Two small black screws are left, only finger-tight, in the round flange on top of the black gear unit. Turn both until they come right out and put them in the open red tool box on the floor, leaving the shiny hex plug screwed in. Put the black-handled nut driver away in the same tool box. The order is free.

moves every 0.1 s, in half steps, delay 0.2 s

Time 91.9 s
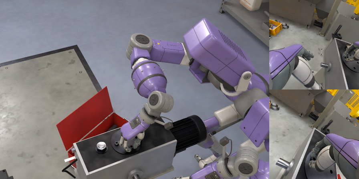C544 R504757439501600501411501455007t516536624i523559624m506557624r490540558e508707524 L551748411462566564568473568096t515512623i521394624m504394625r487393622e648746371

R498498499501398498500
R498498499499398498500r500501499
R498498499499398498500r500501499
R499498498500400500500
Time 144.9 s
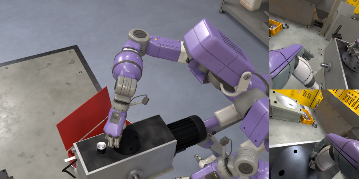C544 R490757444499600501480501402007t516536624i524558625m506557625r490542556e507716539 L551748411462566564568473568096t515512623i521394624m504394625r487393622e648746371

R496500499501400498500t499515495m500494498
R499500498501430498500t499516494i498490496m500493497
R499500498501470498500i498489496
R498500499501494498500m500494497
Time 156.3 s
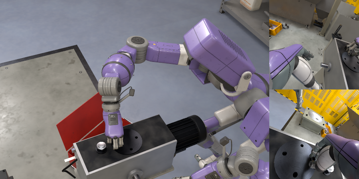C544 R489757444499600501532501405007t516536624i524558625m506558624r490543556e506720530 L551748411462566564568473569096t515512623i521394624m504394625r487393622e648746371

R498500499500492500500
hold
hold
R499500498500504500500t498513495i499493498m500494497
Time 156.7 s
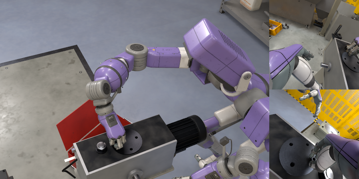C544 R489757444500600501554501416007t516536624i524558625m506558625r490543556e506721526 L551748411462567564568473568096t515512623i521394624m504394625r487393622e648746371

R499500498500508500500t499505498i499497499m500497499
R498500499500518500500t500499500i500501500m500501500
R498500499500534500500e501490534
R498500499500564500500t500499500i500502500m500502500
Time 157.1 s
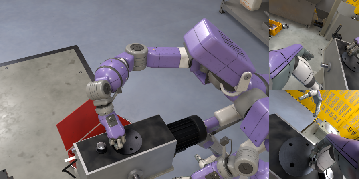C544 R489757444500600501552501414007t516535624i524558625m506558624r490543556e506721527 L551748411462566564568473568096t515512623i521394624m504394625r487393622e648746371

R499500502500590500500t500498500i500502500m500502500
R501500502498598499500t500498500i500503500m500503500
R502500501498594499500e509458534
R502500499500594500500e505466510
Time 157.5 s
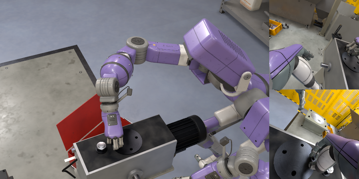C544 R489757444500600501503501400013t515533624i524561625m506561625r490543556e507717539 L551748411462566564568473568096t515512623i521394624m504394625r487393622e648746371

R502500499500598500500
R502500499498602499500t500499500m500501500r500499502
R501500498498602499500
R501500498500604500500r500499503
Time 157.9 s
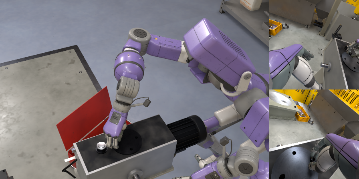C544 R490757444501600501438501421016t515532624i524563625m506562625r490543556e508710537 L551748411462566564568473568096t515512623i521394624m504394625r487393622e648746371

R501500498502604501500r500499503
R501500498502604501500e509486407
R500500500502604501500t500499500i500501500m500501500r500499504e516482403
R502500501502604501500r500499505e522484404
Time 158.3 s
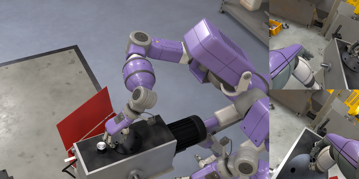C544 R490757444501600499401501484017t515531624i524563625m506563625r490541559e508707521 L551748411462567564568473568096t515512623i521394624m504394625r487393622e648746371

R502500499502604501500
R502500499502604499500t500499500r500500503e528504410
R502502499501604498500e536492413
R502500499501604498500e544482415
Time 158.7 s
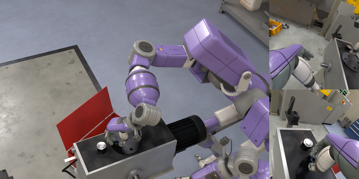C544 R490757443500600499417501555019t515530624i524564625m506564625r490540564e513706503 L551748411462567564568473568096t515512623i521394624m504394625r487393622e648746371

R501500498502604499500e555480412
R501500498500574500500t500500501i499501501e540488435
R501498498499532502500
hold
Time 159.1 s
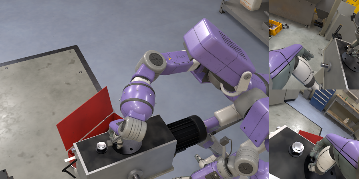C544 R490757443501600500476500597019t515530624i524563625m506564625r490540565e523703487 L551748411462567564568473569096t515512623i521394624m504394625r487393622e648746371

hold
R501502498500496500500t500502500i500497500
R500502500500494500500t500506500i500493500m500496501
R500500500500482500500t500506500
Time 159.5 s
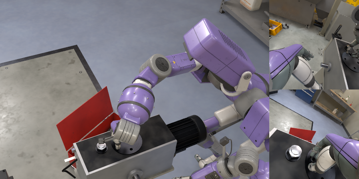C544 R490757443500600499482500598020t515530625i523564626m506564625r490540565e523702486 L551748411462566564568473568096t515512623i521394624m504394625r487393622e648746371

R500502500500464500500i500495499m500496500
R500502500500436500500t500504499i500496499m500499499
R500502500501412498500t501509497i499494498m500497498r500500499
R501502502501400498500t500513495i499492497m500496497r500500497
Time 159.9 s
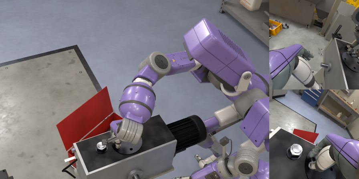C544 R490757443500600500464500593011t515534625i524559626m506560625r490540565e521699491 L551748411462566564568473568096t515512623i521394624m504394625r487393622e648746371

R501500502500396500500t500511496i499493497m500497498e466490588
R501500502500396500500t500512496i499493498m500496499r500500497e459516596
R499500502501396498500t500515495i498491497m500495499r500500497e457542598
R499500502499396498500t500517494i498490497m500494498e460558601
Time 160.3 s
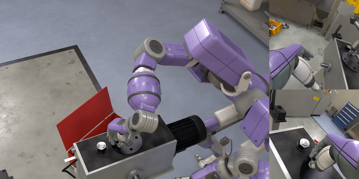C544 R490757443500600500416500555008t516536624i524558625m506559624r490540563e517695503 L551748411462566564568473568096t515512623i521394624m504394625r487393622e648746371

R498500501498398499500t500516495r500500497
R497500503498396499500t500514495i498491497m500495498
R498500501500394500500t500512496i498493498m500496499r500501497
R498500501500394500500t500511497m500497499
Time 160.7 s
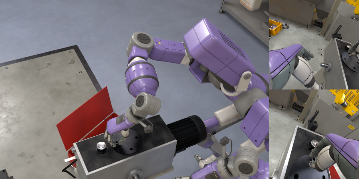C544 R490757443501600500403501474007t515536624i524557626m506559624r490540559e508706528 L551748411462566564568473568096t515512623i521394624m504394625r487393622e648746371

R498500501498398499500t500510497i499494498m500498499e500526556
R496500501499398498500t500508497r500501499
R496500501501402498500t500506498i499496498m500499499
R496500501501400498500r500501500
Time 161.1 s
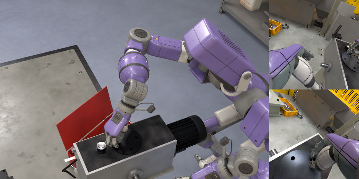C544 R490757444500600501447501415008t515536624i524558626m506559625r490541557e508712540 L551748411462566564568473568096t515512623i521394624m504394625r487393622e648746371

R496500499498400499500t500508498i499495499m500498500r500500501
R494500498499400498500t500511497i498493498m500496499
R496500499501400498500t500512496i498492498r500501500e497520426
R499500498499430498500t500510497i498493498m500497499r500501499
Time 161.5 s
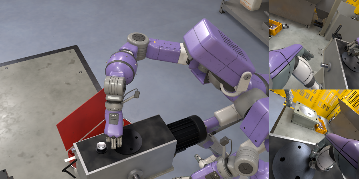C544 R489757444499600501516501401008t516535624i524558626m506559625r490542557e506720534 L551748411462566564568473568096t515512623i521394624m504394625r487393622e648746371

R499500498499470498500t499508497i499494498m500498499
Rt499507498m500499500
R499500498502500501500t499506498i499495498
Rr500499501
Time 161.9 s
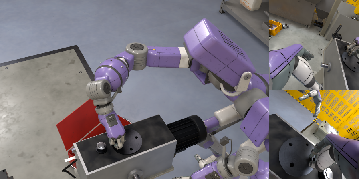C544 R489757444500600500553500416008t516535624i524558626m506559625r490543556e506721526 L551748411462567564568473568096t515512623i521394624m504394625r487393622e648746371

Rt499506499i499496499
Rt500502500i500498500m500500499
R498500499500506500500t500499500i500501500m500501500r500501499
R498500499501518498500
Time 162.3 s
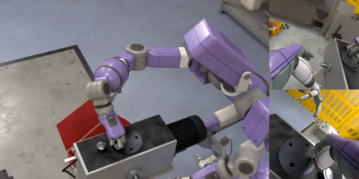C544 R489757444499600500554501416009t516534625i524558626m506559625r490542557e506721526 L551748411462566564568473568096t515512623i521394624m504394625r487393622e648746371

R500502500501532498500t500499499i500502499m500502500
R500502500500558500500t500498500i500502500m500503500
R499500502500584500500t500496500i500505500m500505500r500500501e504474564
R501500502500598500500t500496500i499506500m500503501r500498504
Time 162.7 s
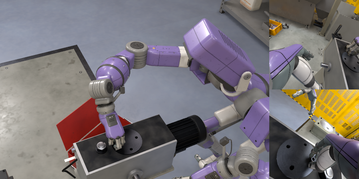C544 R489757443499600501532501405013t516532624i525560626m506561625r490543556e506720532 L551748411462566564568473568096t515512623i521394624m504394625r487393622e648746371

R502500501498600499500r500499505
R504500499498598499500t499499500i499501500r500499505
R502500501498598499500r500499505e502482494
R502500499500602500500r500499504
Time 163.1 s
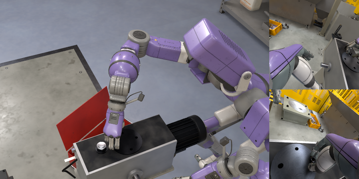C544 R489757444500600501464501407021t515529624i524566626m506564626r490542561e508712540 L551748411462566564568473568096t515512623i521394624m504394625r487393622e648746371

R501500498500602500500r500499503
R501500498500604500500r500499502e502472430
R501500498500606500500
R501500498500608500500
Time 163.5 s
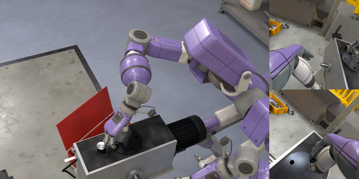C544 R490757444501600500411501454021t515529625i523565626m506564626r490540565e508709531 L551748411462566564568473568096t515512623i521394624m504394625r487393622e648746371

R500500500502606501500e516482405
R500500500502606499500e523480400
R501500498502606499500
R502502499502604499500e528506406
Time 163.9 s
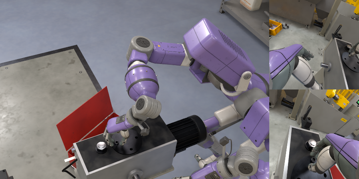C544 R490757443501600499404501529020t515529625i523565626m506564626r490540566e511705512 L551748411462567564568473568096t515512623i521394624m504394625r487393622e648746371

R502502499502604499500e536494413
R502500499502602501500e543484417
R501500498502602501500e551484417
R501500498500576500500e542488435
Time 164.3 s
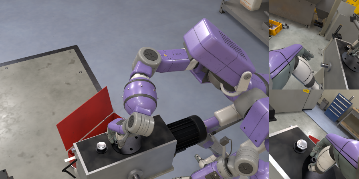C544 R490757443501600499442501581020t515529625i523565626m506564626r490540566e515705499 L551748411462567564568473569096t515512623i521394624m504394625r487393622e648746371

R501498498500538500500
hold
R500500500500500500500
Rt500502500i500498500m500499500
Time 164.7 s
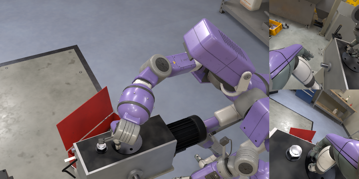C544 R490757443500600500483500598020t515529625i523565626m506564626r490540566e523703486 L551748411462567564568473568096t515512623i521394624m504394625r487393622e648746371

R500500500500498500500t500506500i500494500m500494500
R500500500500496500500
R500500500500486500500m500498500
R500500500500472500500t501507498i500496498m500498498r500500499
R500500500500448500500t501512496i499494497m500495497r500500497
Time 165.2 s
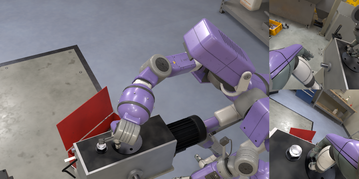C544 R490757443500600500480500598011t515534625i524561626m506560626r490540566e523702487 L551748411462566564568473568096t515512623i521394624m504394625r487393622e648746371

R500500500500422500500i499494497
R499498502500402500500t501513495i499493498m500494497r500500497
R499500502500398500500t501516493i498492497m499492496r500500497e466486586
R499500502498396499500t501517493i498491497
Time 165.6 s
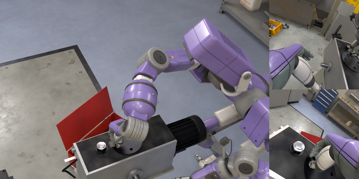C544 R490757443500600500441500580008t515536624i524559625m506559625r490540563e519696497 L551748411462566564568473568096t515512623i521394624m504394625r487393622e648746371

R499500502499398498500t501519493i498490497m499491496r500500497e460528594
R499498502501396498500t502521492i498489497r500501497e457554602
R498498501500396500500t502522491i498488496m500490496
R498498501500398500500t501521492i498489496r500501498
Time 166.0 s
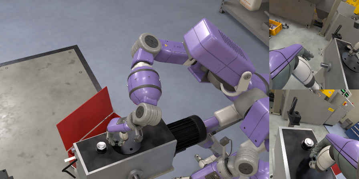C544 R490757443501600500402501517007t515537623i523559625m505558624r490540560e511701517 L551748411462566564568473568096t515512623i521394624m504394625r487393622e648746371

R498498501498396499500t501519492i499490496m501492496r500501498
R498500501498398499500t501518493i499491496m501493497
R498500501498396499500t500516494i499493497m500494497r500501499
R498498499501398498500t500515495i498494498m500495498r499501499
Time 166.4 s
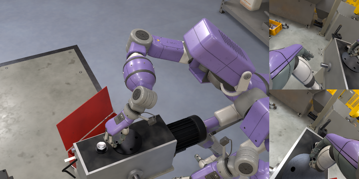C544 R490757444500600501416501446006t515536624i524558625m506557624r490542557e508708535 L551748411462566564568473568096t515512623i521394624m504394625r487393622e648746371

R496498499501400498500t500514495
R496498499499402498500t500513496
R496500499499402498500e493534475
R497500497501402498500t499512496
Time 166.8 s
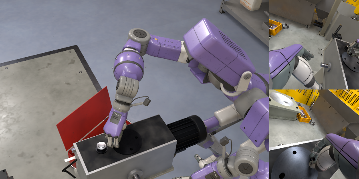C544 R490757444499600501474501404007t516536624i524559625m506558625r489543556e507716540 L551748411462566564568473568096t515512623i521394624m504394625r487393622e648746371

R497500497501400498500m499495498
R499500498499416498500t498511496i499494498m499496498e496512428
R501500498499454498500t498510496m500496498
hold
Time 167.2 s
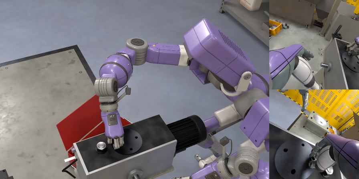C544 R489757444499600501542501409007t516536624i524559625m506558625r489543556e506721528 L551748411462567564568473568096t515512623i521394624m504394625r487393622e648746371

Rt499511496i498493497
Rt499513496m500495498
Rt499507498i499496499m500497499
R499498498502502501500t500501500i500500501m500499500
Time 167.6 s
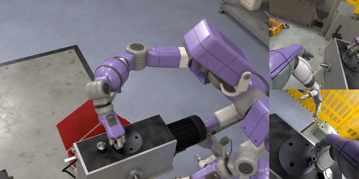C544 R489757444499600500553500415007t515536624i524559625m506558625r489543556e506721526 L551748411462566564568473568096t515512623i521394624m504394625r487393622e648746371

R499498498500510500500t500499500i500501500m500501500
R500500500501524498500t500499500i500502500m500502500
R500500500501546498500t500499500m500503500
R500500500500576500500t500498500i500502500m500503500
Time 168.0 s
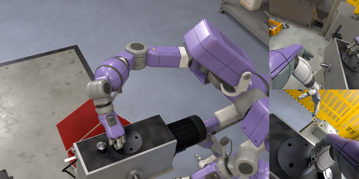C544 R489757444500600500547501411011t515534624i524561626m506559625r489543556e506720528 L551748411462566564568473568096t515512623i521394624m504394625r487393622e648746371

R501500502500594500500t500497500i500503500m500503500e505468560
R503500503500598500500t500498499i500502500
R504500501498600499500t500499500i500502500r500499503
R504500499498600499500t500499500m500501500r501498506e503478503
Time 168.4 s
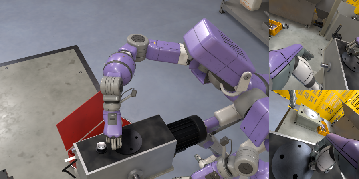C544 R489757444500600502487502401017t515531624i524564626m506563625r489543556e507715539 L551748411462566564568473568096t515512623i521394624m504394625r487393622e648746371

R502500499498600499500m500501500r501498508
R501500498500602500500t500499500
R501500498500604500500r500500504
R501498498500606500500e503476418
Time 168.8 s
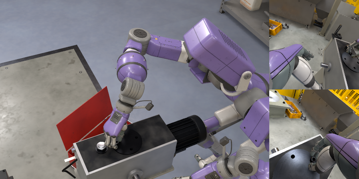C544 R490757444501600501426501433019t515530624i524565626m507564625r490540563e508710536 L551748411462566564568473568096t515512623i521394624m504394625r487393622e648746371

R501500498502604501500r500500502
R501500498502604501500e512486401
R502502499502606501500e521480402
R502500501502606501500
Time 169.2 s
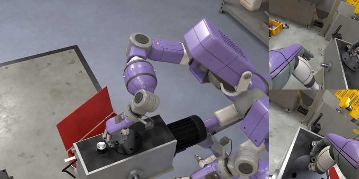C544 R490757443501600499400501492019t515530624i524565626m507564625r490540566e508707524 L551748411462567564568473568096t515512623i521394624m504394625r487393622e648746371

R501498498502606501500e527500408
R502502499502604499500e532500412
R502502499502604499500e540490412
R500502500502602499500e550480415
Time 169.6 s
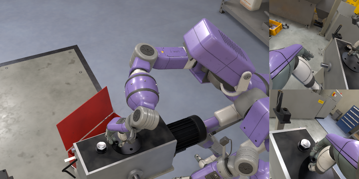C544 R490757443500600499423501563019t515530624i524565626m507564625r490540566e513705505 L551748411462567564568473569096t515512623i521394624m504394625r487393622e648746371

R501500498500590500500e549482425
R501496498499554502500i499500500
hold
hold
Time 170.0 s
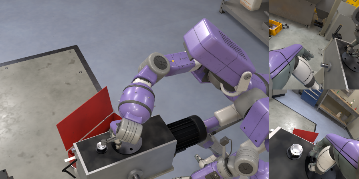C544 R490757443500600499482500598019t515530624i524565626m507564625r490540566e523702486 L551748411462567564568473568096t515512623i521394624m504394625r487393622e648746371

hold
R500502500500496500500t500503500i500496500m500497500
R502502501500494500500t500504500i500495500m500495500
R502500501500482500500i500495500
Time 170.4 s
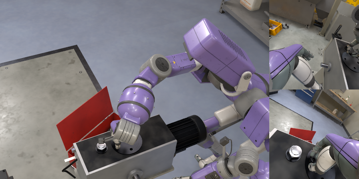C544 R490757443500600500482500598018t515530624i523564625m506563625r490540566e523703486 L551748411462566564568473568096t515512623i521394624m504394625r487393622e648746371

R500498500500464500500t500503500i500496500m500496500
R500498500501436498500t500499500i500499499m499500500
R500500500501412498500t501510497i499494498m499495498r500500499
R500500500500398500500t502520492i498489495m499491495r500500497
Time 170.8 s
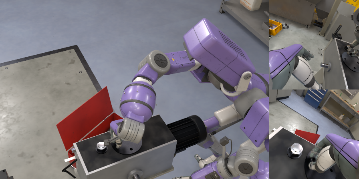C544 R490757443500600500457500590011t515533624i524560626m506559625r490540566e521699491 L551748411462566564568473568096t515512623i521394624m504394625r487393622e648746371

R502500501498398499500t503525490i498487495m500489494e466490586
R501500502498396499500t502522491m500490495r500500497e462510595
R501498502501396498500t502523490i498487495m500490495r500500497e458538600
R499498502500396500500t502522491e461558597
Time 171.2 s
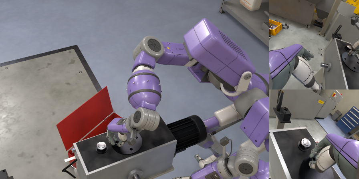C544 R490757443501600500407501538006t516536623i524558625m506557624r490540563e514697509 L551748411462566564568473568096t515512623i521394624m504394625r487393622e648746371

R498498501500396500500t501520492i497488496m500490496r500500497
R498498501500396500500t501519492i497489496m500491496
R498498501500398500500t501518493i497490497r500501497
R498500501499396498500t501517494i498491497m499493497r500501497e498524572
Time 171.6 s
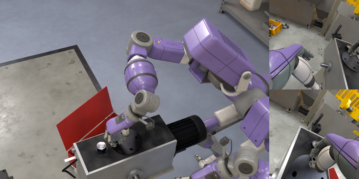C544 R490757444500600501407500465006t516536623i524557625m507558625r490541560e508706528 L551748411462566564568473568096t515512623i521394624m504394625r487393622e648746371

R498500501501400498500t501515495i498492497
R498500501501400498500t500514495m499494497r500501498
R498500499499402498500t500512496i498493497m500495498
R496500499499400498500t500511496r500501499
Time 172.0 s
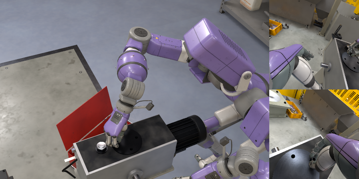C544 R490757444500600502454501411007t516536624i524558625m506557625r490542556e508712540 L551748411462566564568473568096t515512623i521394624m504394625r487393622e648746371

R496500499501400498500t500512496
R496500499501402498500t500513495i499492497
R497500497501400498500t499514495i498491497m500494497e496518422
R499500498499428498500
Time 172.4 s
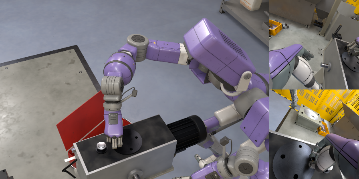C544 R489757444499600501524501403007t517536624i524559625m506557625r490543556e506720534 L551748411462566564568473568096t515512623i521394624m504394625r487393622e648746371

R501498498501468498500i498490497
Rt499514495
Ri498490496
Rt499512496i498492497m500495498
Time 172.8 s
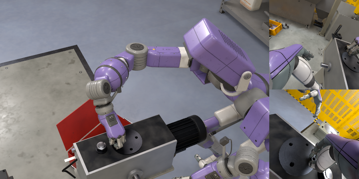C544 R489757444499600500554501416007t517536623i524558625m506557625r490543556e506721526 L551748411462567564568473568096t515512623i521394624m504394625r487393622e648746371

R501500498501502498500t499505498i499497499m500498499
R499500498501506498500t500499500i500501500m500501500
R501500498501516498500t500499500
R501500498501532498500t500499500i500501500m500502500
R502500501502558499500t500498500i500502500m500502500
